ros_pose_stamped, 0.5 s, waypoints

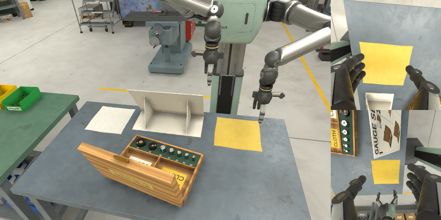R 473 -97 356, 0 0 -100, -100 -5 0, 96, tips 0 -56 145, 23 57 147, 0 57 147, -23 57 147. L 475 174 155, 0 0 -100, 100 0 0, 95, tips 0 56 145, 23 -57 146, 0 -57 147, -23 -56 146. Base. Camera 1486 -34 919, -76 -23 -61, -24 97 -7
right_pose: {position: {x: 0.4730, y: -0.0967, z: 0.3556}, orientation: {x: -0.723, y: 0.691, z: -0.001, w: 0.000}}
right_gripper: {position: 0.0961}
right_thumb: {thumb_x: 0.0000, thumb_y: -0.0564, thumb_z: 0.1452}
right_index: {index_x: 0.0230, index_y: 0.0568, index_z: 0.1466}
right_middle: {middle_x: 0.0000, middle_y: 0.0575, middle_z: 0.1467}
right_ring: {ring_x: -0.0230, ring_y: 0.0569, ring_z: 0.1468}
left_pose: {position: {x: 0.4754, y: 0.1736, z: 0.1552}, orientation: {x: -0.706, y: -0.708, z: -0.001, w: 0.000}}
left_gripper: {position: 0.0955}
left_thumb: {thumb_x: 0.0000, thumb_y: 0.0564, thumb_z: 0.1454}
left_index: {index_x: 0.0230, index_y: -0.0569, index_z: 0.1465}
left_middle: {middle_x: 0.0000, middle_y: -0.0568, middle_z: 0.1466}
left_ring: {ring_x: -0.0230, ring_y: -0.0564, ring_z: 0.1464}
base: {forward: 0.0000, left: 0.0000, turn_left: 0.000}

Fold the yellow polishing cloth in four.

right_pose: {position: {x: 0.4640, y: -0.0008, z: 0.3236}, orientation: {x: -0.709, y: 0.705, z: -0.002, w: 0.001}}
right_gripper: {position: 0.0729}
right_thumb: {thumb_x: 0.0000, thumb_y: -0.0457, thumb_z: 0.1452}
right_index: {index_x: 0.0230, index_y: 0.0463, index_z: 0.1466}
right_middle: {middle_x: 0.0000, middle_y: 0.0433, middle_z: 0.1467}
right_ring: {ring_x: -0.0230, ring_y: 0.0432, ring_z: 0.1467}
left_pose: {position: {x: 0.4762, y: 0.1761, z: 0.1450}, orientation: {x: -0.706, y: -0.709, z: -0.001, w: 0.000}}
left_gripper: {position: 0.0736}
left_thumb: {thumb_x: 0.0000, thumb_y: 0.0444, thumb_z: 0.1448}
left_index: {index_x: 0.0230, index_y: -0.0454, index_z: 0.1464}
left_middle: {middle_x: 0.0000, middle_y: -0.0461, middle_z: 0.1466}
left_ring: {ring_x: -0.0230, ring_y: -0.0448, ring_z: 0.1463}
base: {forward: -0.0001, left: 0.0001, turn_left: 0.000}
